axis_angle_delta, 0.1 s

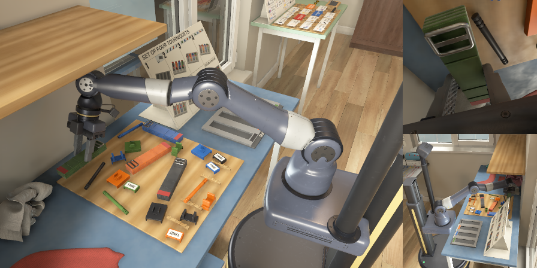R 722 272 72, 8 42 -91, -98 19 0, 37. Base. Camera 138 769 698, 28 -73 -63, -93 -37 0

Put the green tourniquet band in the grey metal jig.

position: -2.4 -2.7 1.7; rotation: -0.29 0.89 0.35 0.1; gripper: 0.0
base: 0.0 0.0 0.0
